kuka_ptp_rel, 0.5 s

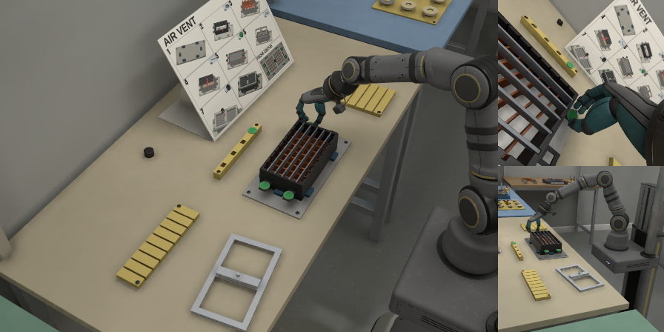R joints 41 21 20 101 16 26 -37, 536 -146 912, 0 0 -100, 100 0 0, 18, tips 13 25 104, 20 55 105, 6 55 105. Torso joints 474. Base. Camera 75 924 1922, 36 -60 -71, -86 -50 -2

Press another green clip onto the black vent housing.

PTP_REL {A1 0.13, A2 0.64, A3 0.15, A4 0.36, A5 0.11, A6 -0.92, A7 -0.41}
GRIP(3.5)
SET_thumb({thumb_x 0.2, thumb_y 5.8, thumb_z 0.5})
SET_index({index_x 0.1, index_y -8.6, index_z 0.1})
SET_middle({middle_x 0.0, middle_y -7.5, middle_z 0.1})
